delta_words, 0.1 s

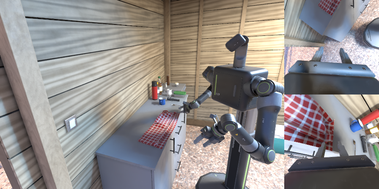R 361 769 1577, -60 55 59, 15 -64 75, 40. L 293 580 754, -48 81 34, 87 47 12, 55. Camera 830, -2 34 94, 100 6 0

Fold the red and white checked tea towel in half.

R left 11 up 12 away 5 tipaway 3 ccw 1 tipright 14 L right 0 tipaway 0
